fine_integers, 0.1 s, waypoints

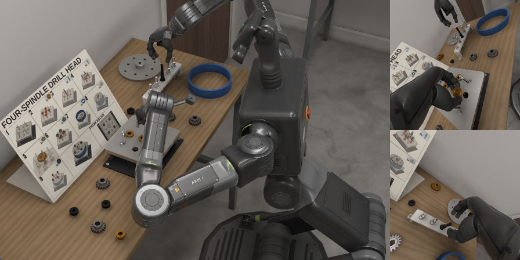R 461 -242 170, 0 0 -100, 96 -28 0, 35, tips 15 21 124, 23 72 125, 6 72 125, -10 40 66, -21 39 59. L 391 77 124, 1 1 -100, -57 82 0, 19, tips 15 -28 124, 25 -62 126, 6 -63 126, -10 -43 56, -22 -42 51. Camera -45 1357 1391, 17 -71 -68, -97 -23 0
46098,-24167,16980,25158,18808,49,3533,1458,2139,12448,2333,7179,12498,617,7164,12521,-1005,4029,6598,-2100,3929,5928,39094,7684,12404,-9442,29885,82,1949,1462,-2815,12427,2458,-6218,12589,573,-6311,12561,-989,-4305,5587,-2164,-4183,5127

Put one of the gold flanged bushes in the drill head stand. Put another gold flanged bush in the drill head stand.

46278,-25722,16804,24602,19541,45,3493,1489,2160,12451,2330,7188,12497,713,7055,12517,-1006,4029,6584,-2078,3933,5933,39088,7654,9638,-9528,29874,-15,400,1659,-4351,12016,2228,-5171,12282,567,-5628,12318,-1020,-4249,5602,-2100,-4096,5207
